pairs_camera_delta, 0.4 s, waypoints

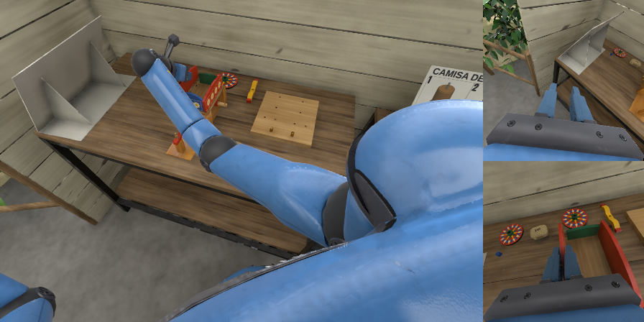R -201 -312 792, 23 -23 94, 95 26 -17, 11. L -614 7 433, -31 -29 91, 93 -31 21, 28. Base. Head -32 55. Camera 633, 0 -57 -82

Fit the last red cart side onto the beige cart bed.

R: position x=+4 y=+5 z=+5 grip=-11 | L: position x=+0 y=+0 z=+0
